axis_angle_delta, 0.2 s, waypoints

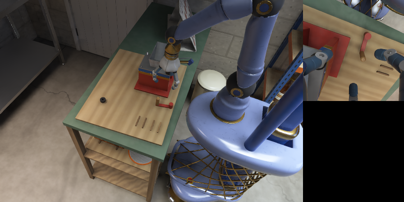R 363 -18 168, 0 0 -100, 11 99 0, 83, tips 0 -49 147, 43 25 147, -43 25 147. Base. Camera 217 706 938, 17 -59 -79, -93 -35 6

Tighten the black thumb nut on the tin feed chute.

position: 2.1 1.5 -0.1; rotation: 0.24 -0.18 0.95 0.2; gripper: 8.5; thumb: 0.0 -0.4 0.0; index: 0.0 0.0 0.0; middle: 0.0 0.0 0.0
base: 0.0 0.0 0.0
